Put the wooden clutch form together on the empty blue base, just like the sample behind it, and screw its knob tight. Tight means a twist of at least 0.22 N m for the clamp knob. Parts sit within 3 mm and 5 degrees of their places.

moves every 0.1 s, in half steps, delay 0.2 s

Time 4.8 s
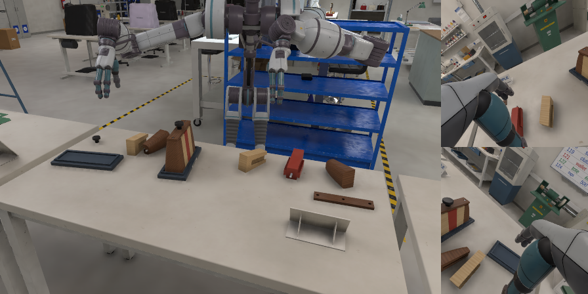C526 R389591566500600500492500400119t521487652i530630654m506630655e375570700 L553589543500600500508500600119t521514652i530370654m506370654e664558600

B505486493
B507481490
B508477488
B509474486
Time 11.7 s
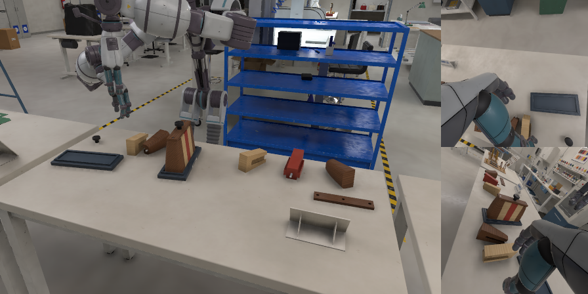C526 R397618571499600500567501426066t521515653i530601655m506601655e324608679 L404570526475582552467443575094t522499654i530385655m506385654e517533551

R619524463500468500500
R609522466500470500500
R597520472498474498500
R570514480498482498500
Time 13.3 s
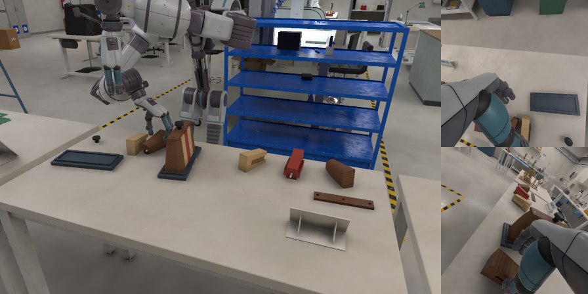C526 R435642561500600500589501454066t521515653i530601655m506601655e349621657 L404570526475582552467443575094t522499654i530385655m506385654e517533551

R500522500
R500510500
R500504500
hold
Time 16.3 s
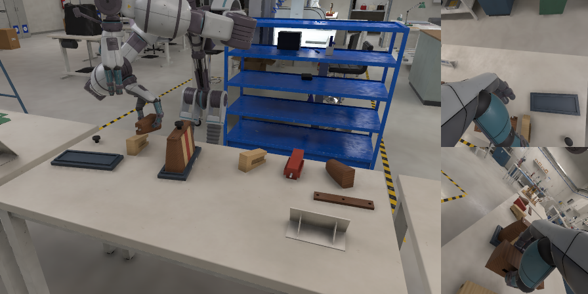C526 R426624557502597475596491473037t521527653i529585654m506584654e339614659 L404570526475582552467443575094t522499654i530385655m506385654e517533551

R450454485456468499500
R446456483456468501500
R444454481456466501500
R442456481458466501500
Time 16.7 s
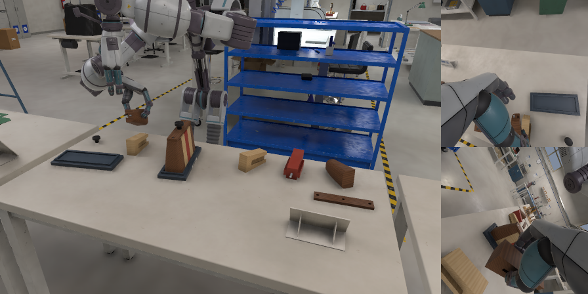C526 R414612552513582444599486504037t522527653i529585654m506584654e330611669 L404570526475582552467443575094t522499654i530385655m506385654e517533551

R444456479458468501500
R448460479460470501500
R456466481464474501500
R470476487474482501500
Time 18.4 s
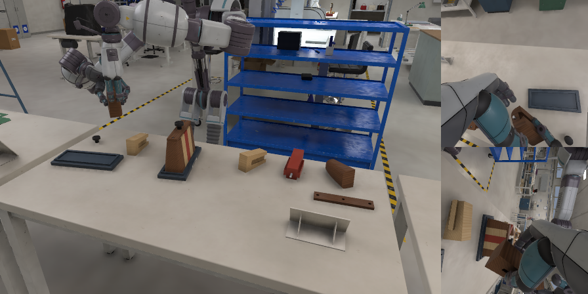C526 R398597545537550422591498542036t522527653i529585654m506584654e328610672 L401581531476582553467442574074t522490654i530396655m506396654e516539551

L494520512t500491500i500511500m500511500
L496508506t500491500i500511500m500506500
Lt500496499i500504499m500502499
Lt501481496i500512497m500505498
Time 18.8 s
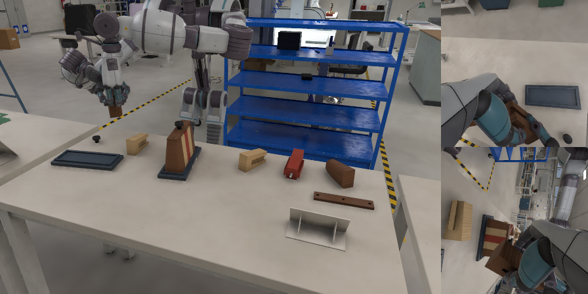C526 R398597545537550422591498542036t522527653i529585654m506583654e328610672 L399588535476581553467442574050t522480654i530409655m506410655e515543551

Lt502466491i500521494m500510496
Rt502537488i500474491m500488495 Lt503462490i500524493m500512496
Lt503461489i499527492m500515496
Rt501528492i500480494m500491496
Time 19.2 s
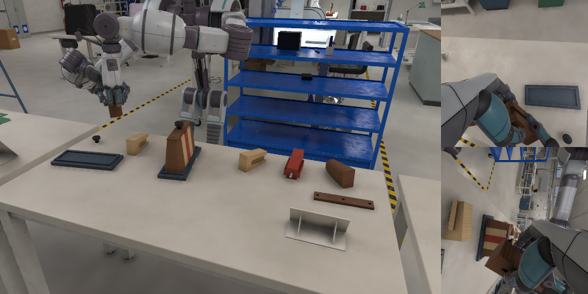C526 R397597545537550422591498542036t523527653i529585654m506583654e328610672 L399589536476581553467442574047t522478653i530410655m506410654e515543551

R500500500t500510498i499493498m500497499 L500504502
R500502500t500499500i499500500m500500501 L500506500
R500504500i499501500m500501500 L500508500
R500504500t500499500 L500508500
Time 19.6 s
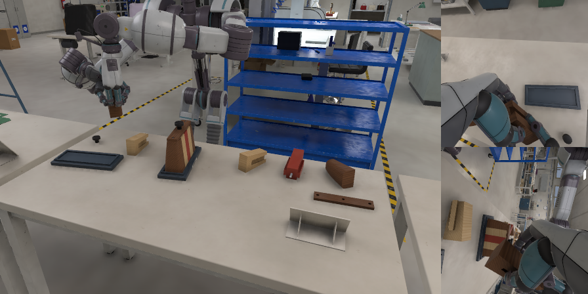C526 R398597545537550422591498542037t523527653i530585654m506584654e328610673 L399589536476581553467442574047t522477653i529410654m505411654e515543551

R498500506i500501500m500501500
R494492514t499498500i500503500m500503500
R487478530t499495500i500507500m500508500
R479468544t499492500i501510500m500511500
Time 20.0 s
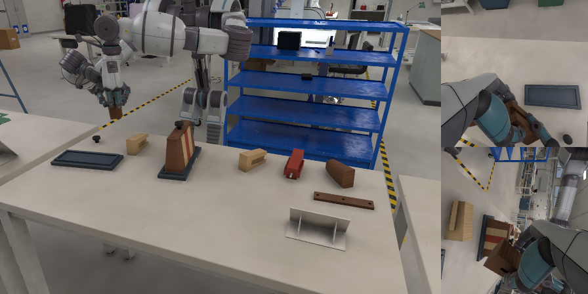C526 R397598546537550422591498542042t523524653i529587655m506585654e327610674 L399590536476581554467441574047t522478653i529410654m505411654e515544552

R469464555502504498500t499491500i501511500m500512500
R463468555506510496500t499491500i500511500m500512500
R451476541512520492500t499491500i500511500m500511500
R443484523518528490500t500490500i500511500m500511500
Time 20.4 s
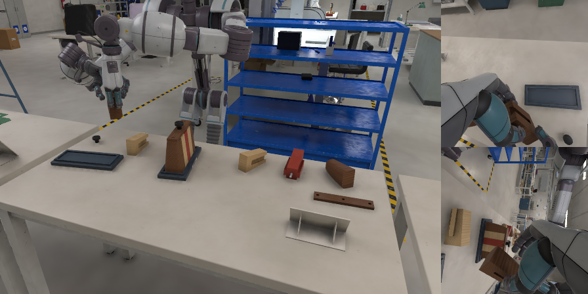C526 R392591555536551421592497540063t522515653i530599655m506598654e322607683 L399590535476581553467441574047t522477653i529410654m505411654e515543552

R438492507520536486500t500489500i500511500m500511500
R436496499522542484500m500508500 L498500498498502500500
R436500497524542483500m500505500 L492508496492508498500
R434498499524542483500 L486516496486514496500
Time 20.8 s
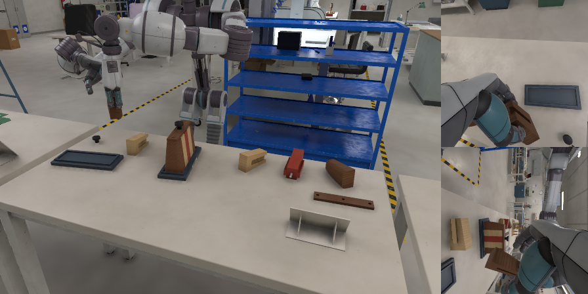C526 R380589559523558422597485518089t521503654i530613655m506612654e317603693 L399590535476581553467442574047t522477653i529410654m505411654e515543552

R436498497524544483500 L476530495476522497500
R436498495524544485500 L470540493468528497500
R434498493522544486500 L464546491462534497500
R430500494522544486500 L464546489460536495500
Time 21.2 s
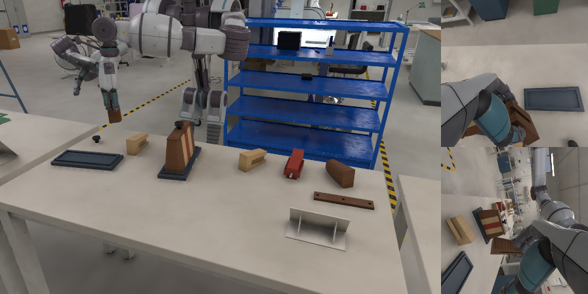C526 R366589559507570429595474484094t521500653i530615655m506615654e313598699 L395595534484588545475452584047t522477653i529410654m505411654e511543552

R430502498524544483500 L464548487460536495500e476496501
R430500498524542483500 L466550487460534497500e480498500
R430500498524542485500 L470552487464532497500
R432498494524544485500 L474554489468530497500
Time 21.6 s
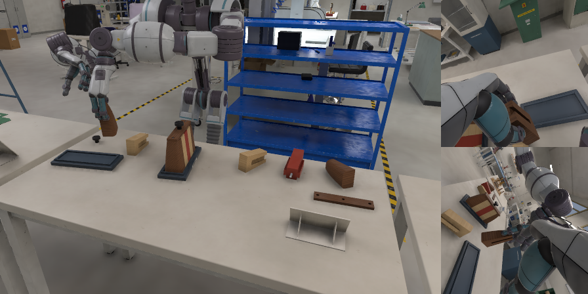C526 R352590558496581441582469452094t521500653i530615655m506615654e309592703 L389605530496598522497478598047t522478653i529410654m505411654e506543552

R432498494524544485500 L482554490476522499500t502461489
R432498496524544485500 L490556496484512500500
R432500496524544485500 L498550498e500522502
R432502494522544486500 L502544500498502502500e500516502
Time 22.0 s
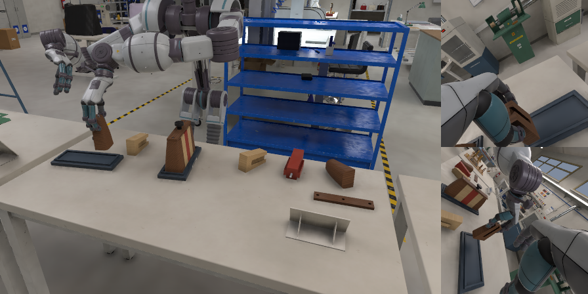C526 R337590558490590458560472425094t521500653i530615655m506615654e307587701 L384616527501600502515498599047t521478653i529410654m505411654e503547552

R430502494524544485500 L504528500e504512502
R430502494524542485500 L504518502500500500500
R428500492524542485500
R428500492524542485500
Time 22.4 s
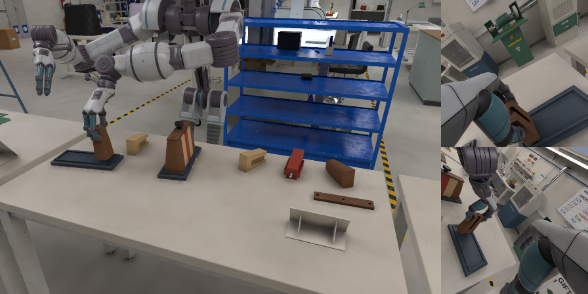C526 R323591557491597477530481407094t521500653i530615655m506615654e306584696 L384624527500600500516500599047t521477653i529411654m505411654e503550553

R434498495522540488500
R446502499518534490500
R464502501514524494500
R478500502508514496500
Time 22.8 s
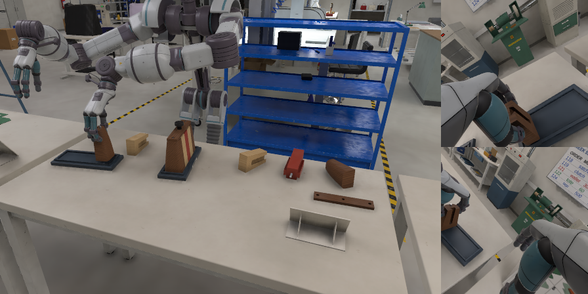C526 R310591557497600493504493400094t521500653i530615655m506615654e306582691 L384625527500600500516500599047t521477653i529411654m505411654e503550553

hold
hold
R500500500
hold
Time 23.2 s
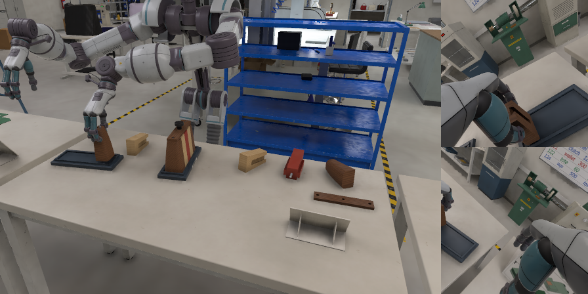C526 R305591557500600500492500400094t521500653i530615655m506615654e306581688 L384625527500600500516500599047t521477653i529411654m505411654e503550553

hold
L502500498
L504500496500498500500
L504504496
L502506498
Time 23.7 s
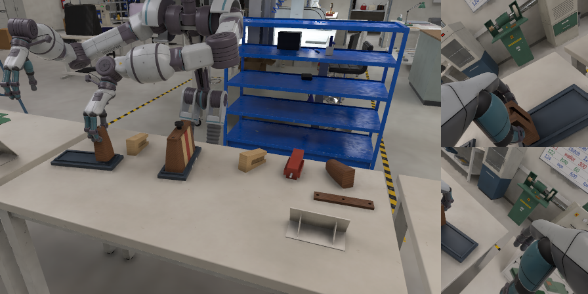C526 R305591557500600500492500400094t521500653i530615655m506615654e306581688 L385625527500600500515500599047t521477653i529411654m505411654e504550553

L502510500
L502510500
L504508500
L504506500
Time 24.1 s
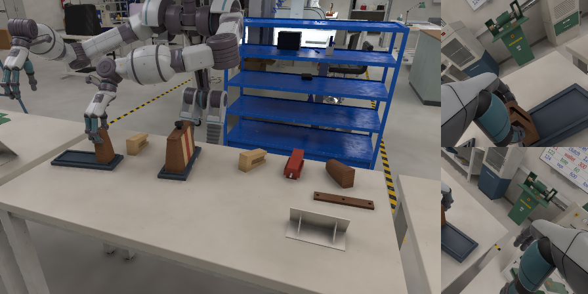C526 R305591557500600500492500400094t521500653i530615655m506615654e306581688 L385627527500600500515500599047t521477653i529411654m505411654e504551553

L504506500
L502508502
L502506500
hold
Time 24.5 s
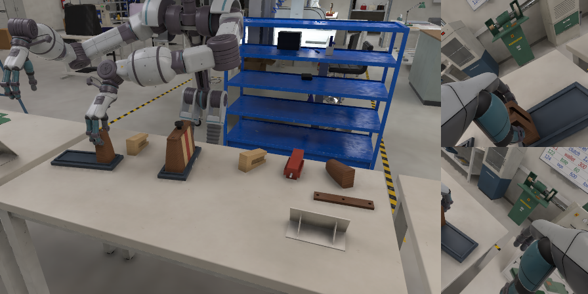C526 R305591557500600500492500400094t521500653i530615655m506615654e306581688 L386628527500600500515500599047t521477653i529411654m505411655e504552553

L500500500
hold
hold
L502500500
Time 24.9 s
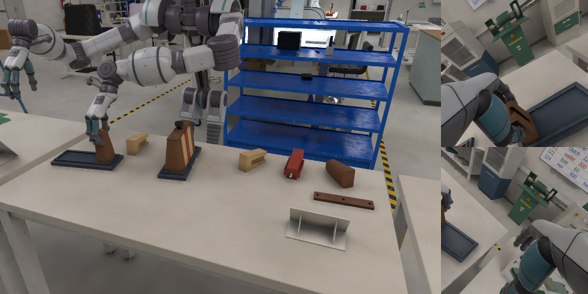C526 R305591557500600500492500400094t521500653i530615655m506615654e306581688 L386628527500600500515500599047t521478653i529411654m505411655e504552553

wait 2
L502498500t502474494i500518496m501510497
Lt500494499i500504499m500502499
L500496500t500501500i500499500m500499500
R502498500 L498494500
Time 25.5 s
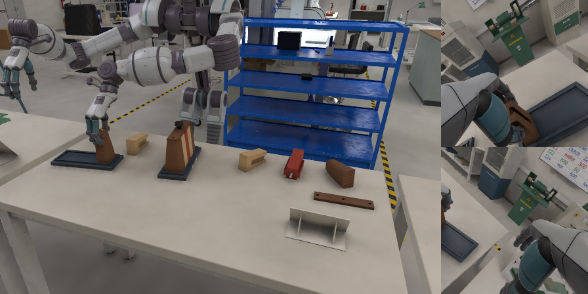C526 R305591557500600500492500400094t521500653i530615655m506615654e306581688 L386628527500600500515500599047t521478653i529410654m505411655e505552553

R514496496502508498500 L500482500t501500500i500499500m500499500
R532492491504516494500 L502468500t500500499i500499500m500499500
R562486485508528490500 L502448500500502500500t500503500i500496500m500496500
R586480480512538486500 L502434504500506500500t500505500i500493500m500493500e512462496
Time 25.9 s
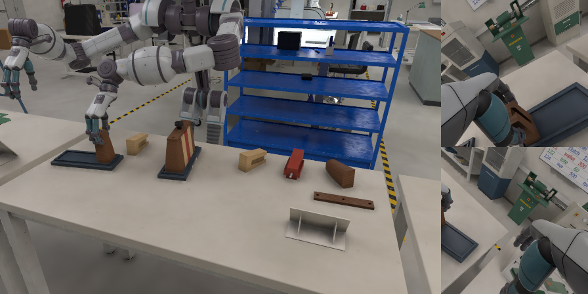C526 R305591557500600500490500400094t521500653i530615655m506615654e306581687 L386626527500600500515500599051t521480653i529409654m505409655e505552553

R600476480514544484500 L508428512500518500500t500507500i500490500m501490500e526454493
R604476482514548484500 L514438522500530500500t500507500i500489500m501489500e542460495
R604478482514550482500 L523458532502542500500t500509500i500489500m501489500e560474497
R604472480514550482500e528490417 L527468535502548500500t500510500i500489500m500489500e568480498
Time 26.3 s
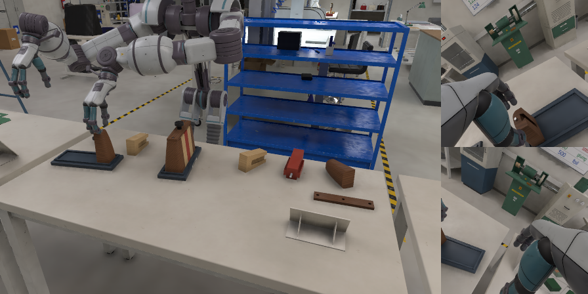C526 R324587554513599506463510408094t521500653i530615655m506615654e310583673 L387612528500600500523500597065t521485653i529400655m505401655e510543552

R606476478516550482500e516462424 L529480535502552500500t500511500i500489500m500489500e572486502
R608478478516548482500e506440430 L527488535502554500500e570490504
R606476478516548482500e506432432 L529492535502554502500i500497500e568492506
R604476480516550482500e508430432 L529494537502554502500e566494507
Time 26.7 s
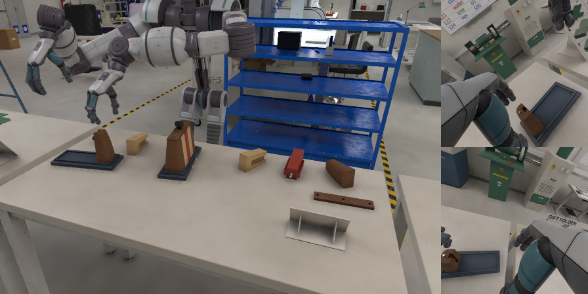C526 R343582550526596508438523425094t521500653i530615655m506615654e314581661 L391607535501600500550500586088t521496653i529388655m506388655e520540552

R602474482514550482500e513428434 L529496537502554502500e562494509
R604474482514550482500e517428436 L531500539502554500500
R604474478514550482500e523426435 L529504539502554500500
R605474476514550480500e527424433 L527508541502554500500
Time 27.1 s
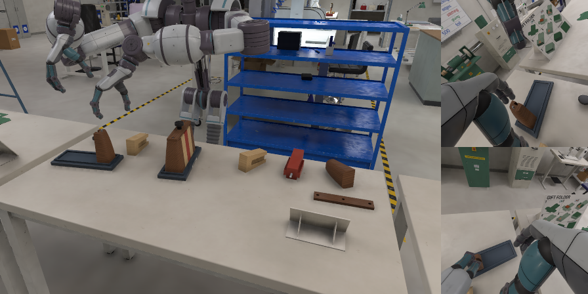C526 R368577546542590505419540457094t521500653i530615655m506615654e317563645 L398605543500600500582500557096t521500653i529384655m506385655e536538553

R603474476514548480500e529422439 L525516539502554502500
R600478480514548482500e529422445 L525526539502554502500
R594478484514544482500e529426453 L525542537502554500500
R582482486512540484500e527436461 L525560537502554500500
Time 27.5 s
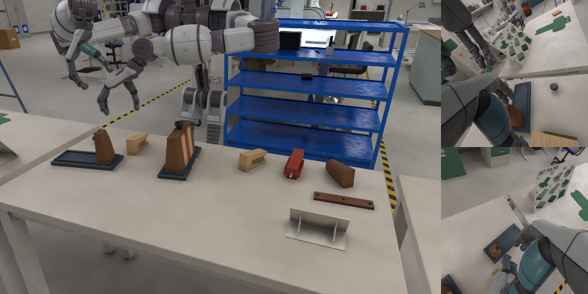C526 R390572541554584496416554491094t521500653i530615655m506615654e322548632 L403608551500600499597500523096t521500653i529384655m506385655e543538555

R556486491508528488500e519454476 L525574535504548500500
R534490495504516492500e510470488 L523578531502542500500
R514496500502506496500e502486496 L515562524502530500500
L506540516502518500500
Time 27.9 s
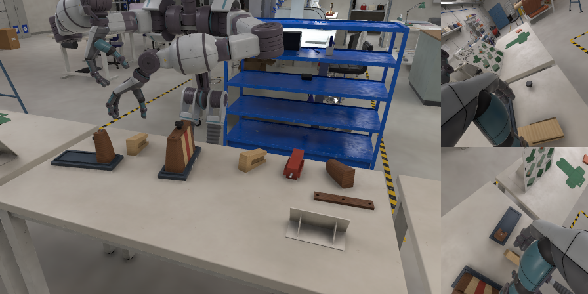C526 R405568538559579487422561516094t521500653i530615655m506615654e326537627 L408619559500600500599500487096t521500653i529384655m506385655e545545556

L502514506
hold
hold
hold
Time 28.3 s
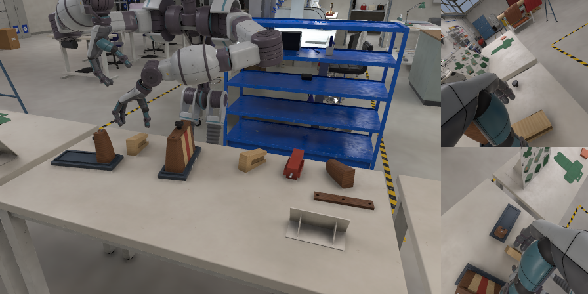C526 R406568538560579487423561517094t521500653i530615655m506615654e326537626 L410626562500600500597500476096t521500653i529384655m506385655e545549556

L500528498500502498500t500497500i500502500m500502500
L502556498t500494500i500505500m500505500
L504578500t500491500i500508500m500508500
R500500498 L504578498t500489500i500510500m500510500e494536504
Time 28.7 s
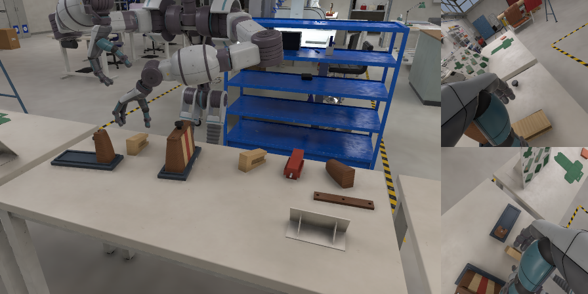C526 R406568538560579487423562517094t521500653i530615655m506615654e327537626 L410630561501600500597500475093t521499653i529385655m506385655e544552556

L502568498t500488500i500511500m500511500e492530504
L500554498t500489500i501511500m500511500e492524504
L500536500t500489500i501511500m500511500
L500522502t500491500i500511500m500511500
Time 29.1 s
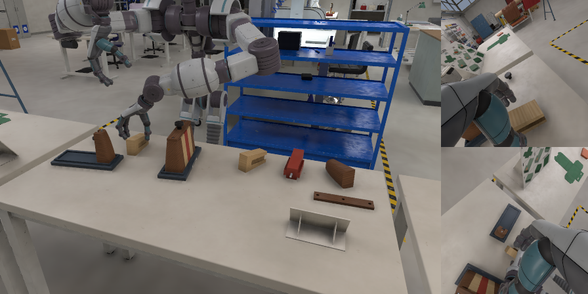C526 R406568538560579487423562517094t521500653i530615655m506615654e327537626 L411644561501600500597499475068t521486653i529398655m506398655e543558557

Lt500491500i500511500m500511500
Lt500491500i500507500
L500500500t500491500i500497500m500498500
Lt501490498i500508498m500504498
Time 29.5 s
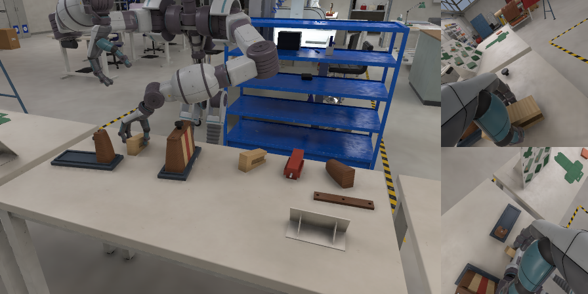C526 R406568538560579487423562517094t521500653i530615655m506615654e327537626 L410648561501600500597499475044t521475653i530411655m506411655e542560557

Lt502477494i499518495m500510496
Lt503468489i499528492m500517495
R502500500 L500496500m500514496
R520504494e508484492 L500484500t503467489i500527492m501516495
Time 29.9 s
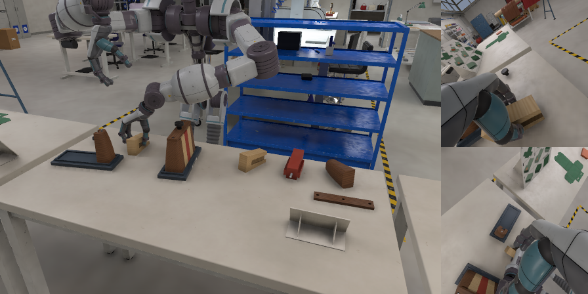C526 R406568538560579487423562517094t521500653i530615655m506615654e327537626 L411649561501600500597500475039t521471653i530412654m506411654e542560557

R540508487e518472482 L502468498t503468490
R564514479e533478465 L502444496502498502500
R575518474500502500500e545494457 L506426492504494502500
R564518479 L512424484508486506500
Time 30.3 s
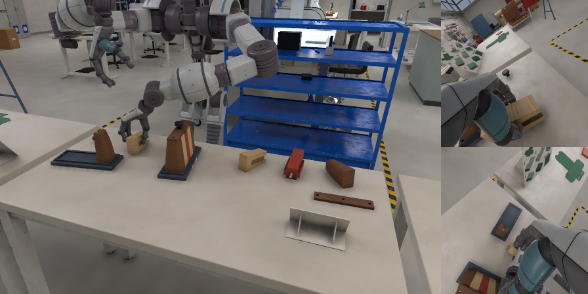C526 R411569536560579487423562517094t521500653i530615655m506615654e330533623 L411644561501600500597499475038t522470652i530412654m506412654e544557557

R540506485 L519430474514476510500
R516506494 L527450469522468512500
L529456465526462515500e567500523
L533460461526458517500e569498526
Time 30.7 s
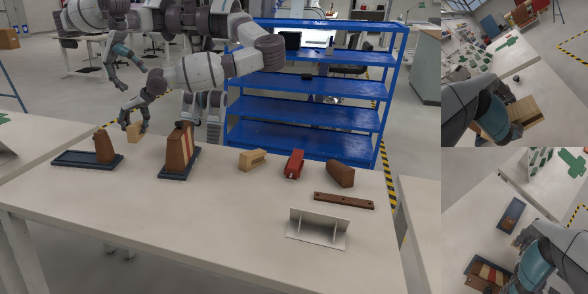C526 R422572532560579487423561518094t521500653i530615655m506615654e337534617 L413630558495600508599506488038t522470652i530412654m506412654e553553559

L535462463526456517500e569498528
L537462465526458515500e567498531
L537464467528458517500e565498531
R500500500 L537462465528458517500
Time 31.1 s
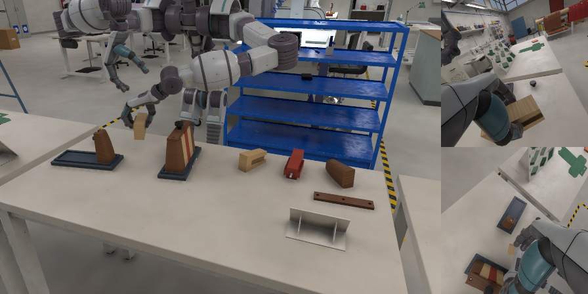C526 R422572532560579486423562518094t521500653i530615655m506615654e336534617 L419622551479595522597517519038t522470652i530412654m506412654e566553565

L537464463526458517500
L535462463526458515500
L535464465526458515500
L535462465526458517500
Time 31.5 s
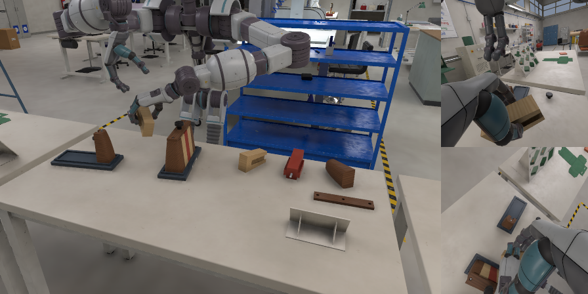C526 R422572532560579486423562518094t521500653i530615655m506615654e336534617 L426614544460586531584521550038t522470652i530412654m506412654e578551571

L537462467526458517500
L537464467526458515500
L539466467526458515500
L537466471526458517500
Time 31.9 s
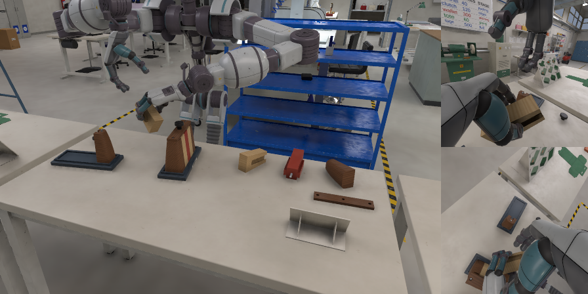C526 R422572532560579486423562518094t521500653i530615655m506615654e336534617 L433606537441574532563517576038t522470652i530412654m506412654e588549578

L537468471526458515500
L533468473524460515500
L527468475520466514500
L518478484514476510500
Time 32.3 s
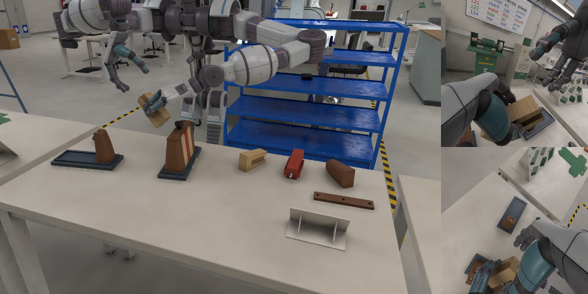C526 R422572532560579486423562518094t521500653i530615655m506615654e336534617 L439598530425562525537507593038t522470652i530412654m506412654e596553585

L512486490510486506500
hold
L500498498
hold
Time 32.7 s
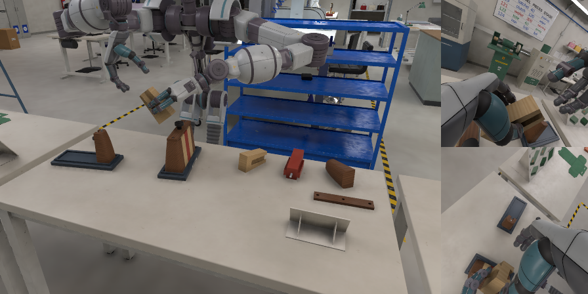C526 R422572532560579486423562518094t521500653i530615655m506615654e336534617 L443594527418555519522499598038t521470652i530412654m506412654e598555588

L500500500
R504502500t500501500i500498500m500498500
R520516496502502500500t500504500i500495500m500495500
R538536489504506500500t500508500i500492500m500491500
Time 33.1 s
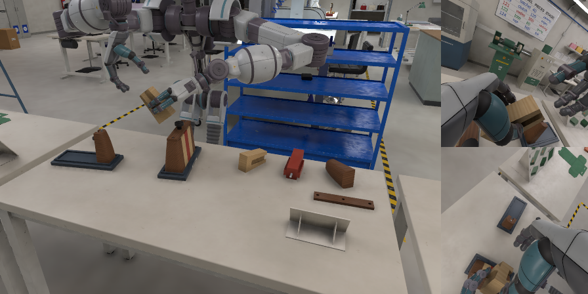C526 R422572532560579486423562518094t521501653i530615655m506615654e336534617 L443594527418555519522499598038t521470652i530412654m506412654e598555588

R552552487504506500500t500510500i500490500m500489500
R556556487504504498500t500511500i500489500m500489500
R546550489t500510500i500489500m500489500e530520479
R534540493500502500500t500510500i500489500m500489500
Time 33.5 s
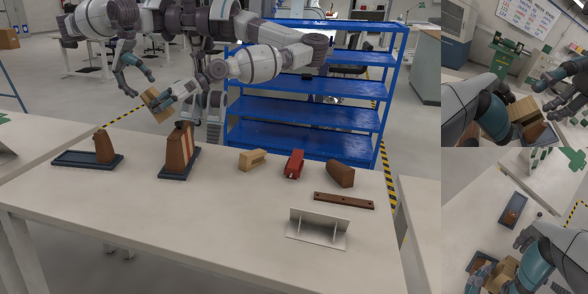C526 R431581530560579487424562522072t521511653i530603655m506603654e343539612 L443594527418555519522499598038t521470652i530412654m506412654e598555588

R520526498t500509500i500489500m500489500
R512518502t500509500i500493500m500493500
Rt500509500i500502500m500502500
R504502500t500499500i500498500m500499500
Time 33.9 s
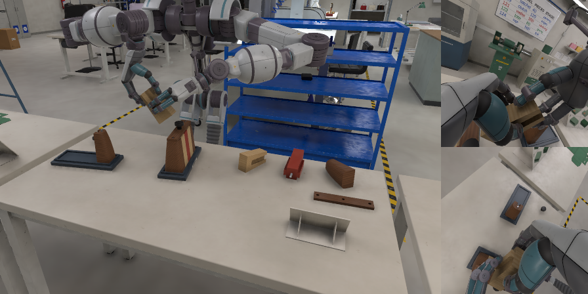C526 R436587529560579486424561523051t522522654i530593655m506593655e346541610 L443594527418555519522499598038t521470652i530412654m506412654e598555588

Rt501511498i500488498m500493498
Rt502524494i500477495m500486497
Rt503536490i500472493m500484496
R502498500t503536490i500474493m500486496
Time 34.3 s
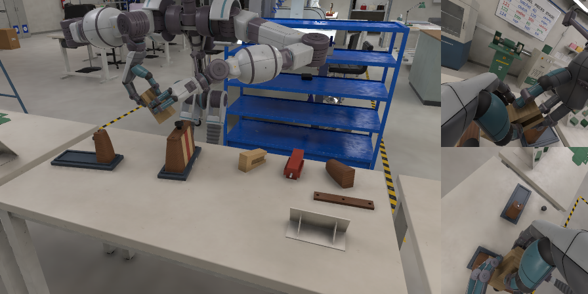C526 R437588529560579486424561523048t522523653i530592655m506592654e346541609 L443594527418555519522499598038t521470652i530412654m506412655e598555588

Rt503537489i499472493m501484496 Lt502476494i500520495m500512496
R502500500 L498502502t501492499i500507499m500504499
R502504500 L496504502t500501500i500499500m500499500
R502504498 L496506502
R502504498 L498504500t500501500
L504500500t501501500i500500499m500499500
